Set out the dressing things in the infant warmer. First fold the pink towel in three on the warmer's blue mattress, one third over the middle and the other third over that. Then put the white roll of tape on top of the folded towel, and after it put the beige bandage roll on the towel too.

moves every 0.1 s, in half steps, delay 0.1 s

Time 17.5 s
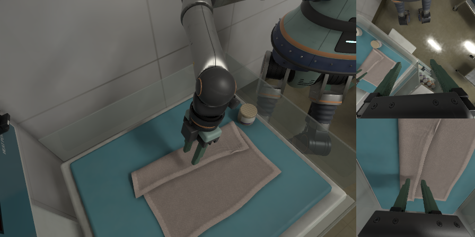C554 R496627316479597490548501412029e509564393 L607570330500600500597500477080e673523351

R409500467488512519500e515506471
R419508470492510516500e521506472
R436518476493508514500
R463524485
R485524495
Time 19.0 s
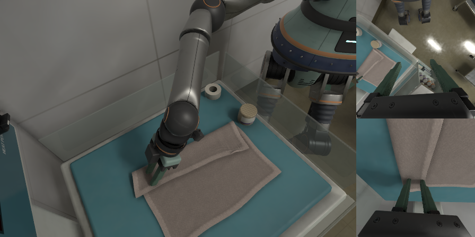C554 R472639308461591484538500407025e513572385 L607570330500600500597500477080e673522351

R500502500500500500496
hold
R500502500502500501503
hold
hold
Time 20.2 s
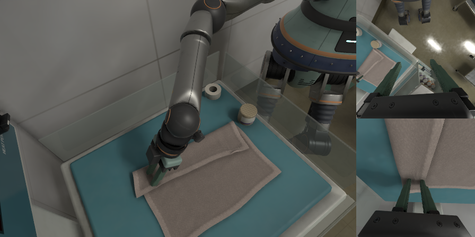C554 R472640308461591484538500407024e514572384 L607570330500600500597500477080e673522351

R500504500500500500492
R501506498
R501504498500500500490
R501504498500500500496
R499504497500500500497
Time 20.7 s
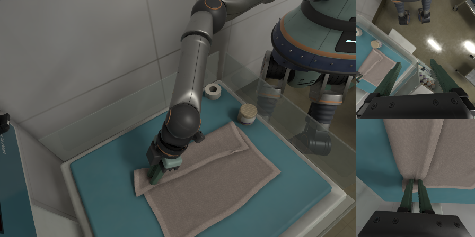C554 R472640307460590484538500407010e514572384 L607570330500600500597500477080e673522351

R500506496
hold
R501504498501500498497
R502504496
hold
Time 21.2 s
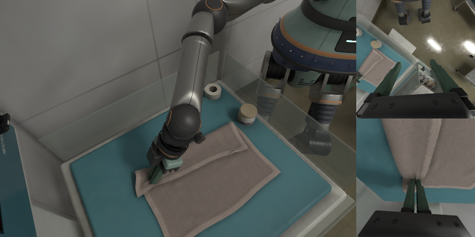C554 R472640307461591484538500407004e515573383 L607570330500600500597500477080e673522351

R502506496
hold
hold
hold
R501486498
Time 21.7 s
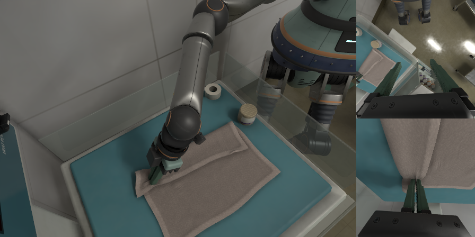C554 R472640306461591484538500407004e515573383 L607570330500600500597500477080e673522351

R501468498
R500456496500498500500
R504458493499496502500
R513472480498494504500
R520488465498490504500
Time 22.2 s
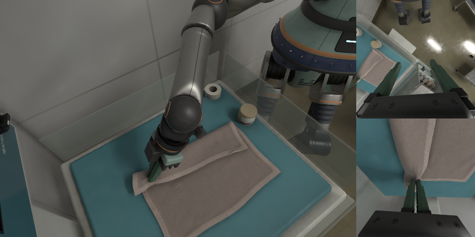C554 R473632305461590483540500408004e514569384 L607570330500600500597500477080e673522351

R524500458497486505500
R521510459495486506500
R519520463493486505500
R516526468493488505500
R510528480495492504500
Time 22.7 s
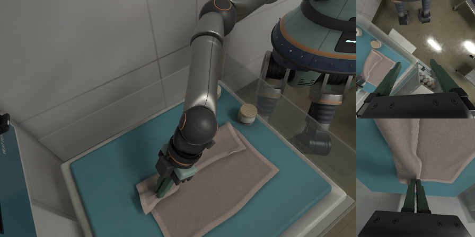C554 R479634294459588475550499414004e519571379 L607570330500600500597500477080e673522351

R505528491499496502520
hold
R501502498500500500523
R499492502
R499492502
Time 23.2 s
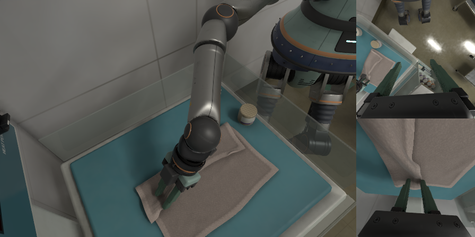C554 R479638293458587473552499415031e520574377 L607570330500600500597500477080e673522351

hold
R501498498
hold
R500500500
R499496502
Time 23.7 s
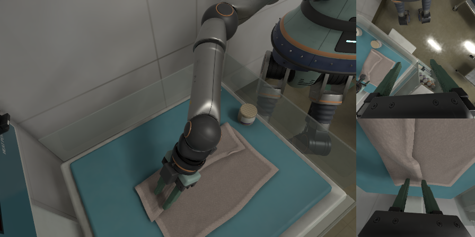C554 R479637293458587473552499415031e520573377 L607570330500600500597500477080e673522351

R501476503
R506456505502500496497e492470507 Le498500499
R527454527508498488500e482462522
R549466554514496480500e467466539
R565482571519494476500e463474546
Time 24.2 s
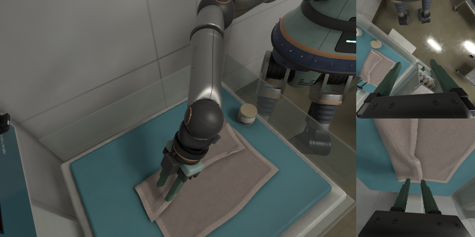C554 R484628297463590476554499416028e518568380 L607570330500600500597500477080e673522351

R573494577520494474495
R568506573520494474500
R559516561516496477500
R536526539512498486500
R516528517505498494500
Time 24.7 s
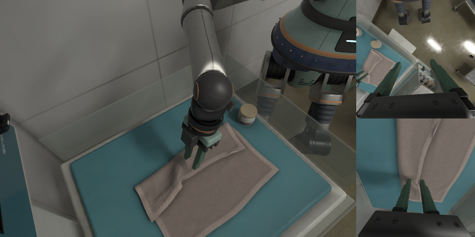C554 R500629314484598488558500418023e509565392 L607570330501600500597500477080e673522351

R504520505
R500506500501500498500
hold
hold
R500522500
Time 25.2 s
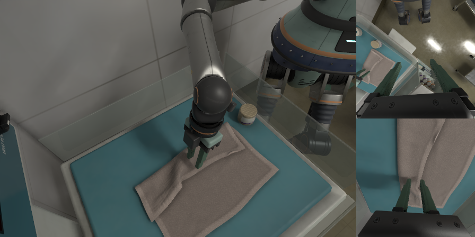C554 R501632315486598490558500419023e509566392 L607570330500600500597500477080e673522351

R499540502
R499542502
R500532500
R502518501
hold
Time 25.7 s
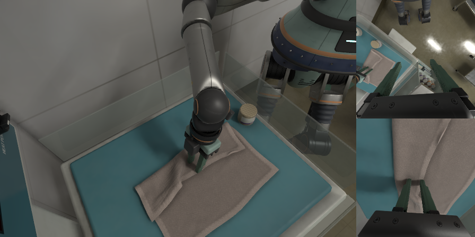C554 R501640315486598490558500419023e509570392 L607570330500600500597500477080e674522351

hold
hold
R500504500
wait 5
R500504500500500500493
R501506498
R501504498500500500490
R501504498500500500496
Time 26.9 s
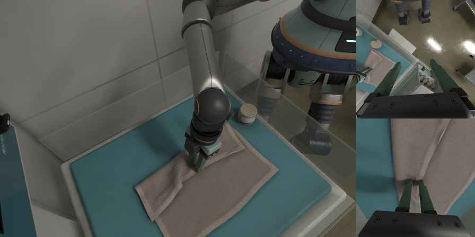C554 R502641315486598490558500419017e509570391 L607570330500600500597500477080e673522351

R501504498502500501495
R501506498502500501496
R503506499
R501504498500500500497
R501504498
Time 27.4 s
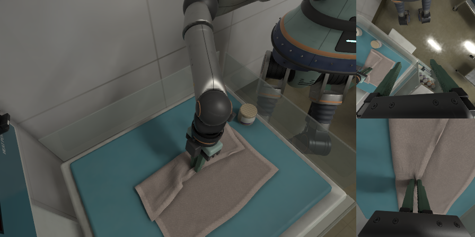C554 R502640315485598490558500418007e509570391 L607570330500600500597500477080e673522351

R504504497
hold
hold
R500504500501500498490
hold
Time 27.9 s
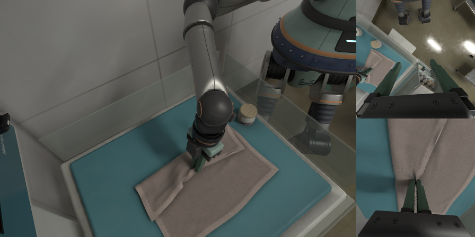C554 R502640314485598490558500418004e510570390 L607570330500600500597500477080e673522351

hold
R500488500
R500472500
R504466493
R510472485
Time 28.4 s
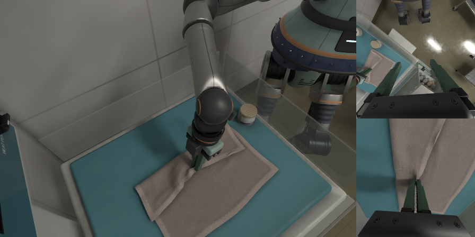C554 R502638314486599490558500418004e509569391 L607570330500600500597500477080e673522351

R517490475
R520510474
R514522480
R508522488499500502520
hold
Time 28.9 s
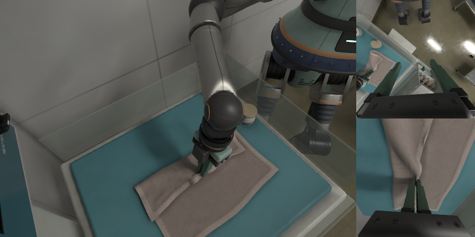C554 R506637309486599490558500418004e513569385 L607570330500600500597500477080e673522351

R501500498500498500521
R500492500
R500492500
R500494500
hold
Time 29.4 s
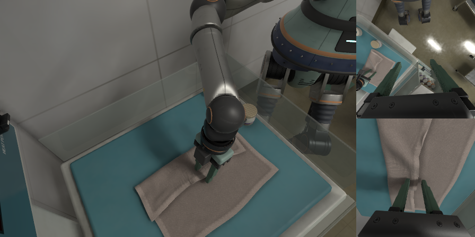C554 R507637308486599490558500419032e514569385 L607570330500600500597500477080e673522351

hold
hold
R500480500
R499460502501500498514
R494450512505500491500
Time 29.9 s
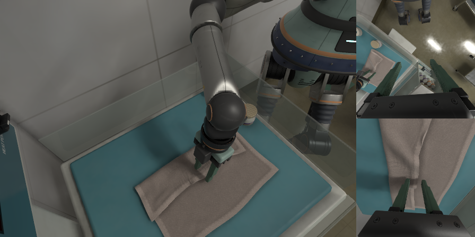C554 R507634308486599490558500419032e513569385 L607570330501600500597500477080e673522351

R486454524510502485524
R482476531514502482500
R485502530513500484507
R490518520509498491500
R495524509505500496500
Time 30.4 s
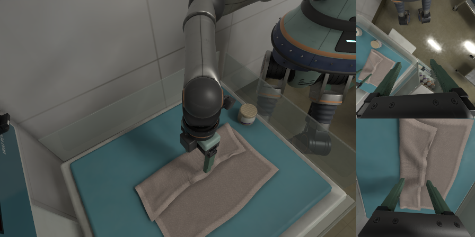C554 R503628315499600499558500419060e513567386 L607570330500600500597500477080e673522351

hold
R501506498
hold
R500500500
R499502502
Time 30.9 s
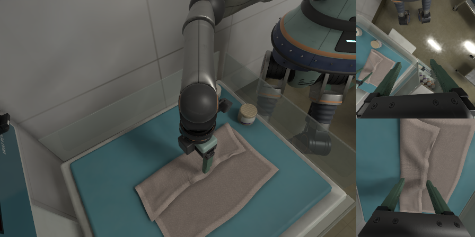C554 R503630315500600500558500419060e513568385 L607570330500600500597500477080e673522351

R499518502
R500534500
R500536500
R500530500
R500524500
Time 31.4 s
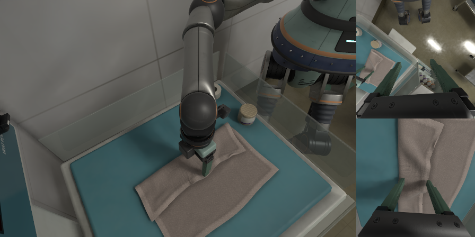C554 R503637315500600500558500419060e513571385 L607570330500600500597500477080e673522351

R498516499
R500510500
R500506500
R500504500
R499504502
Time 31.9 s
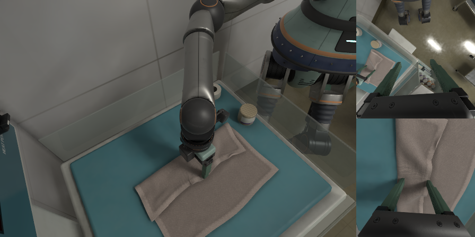C554 R503640315500600500558500419060e513573385 L607570330500600500597500477080e673522351

R488504514500496500500
R477504528500494500500
R468504540500492500500
R467504542500492500500
R466504541500492500500
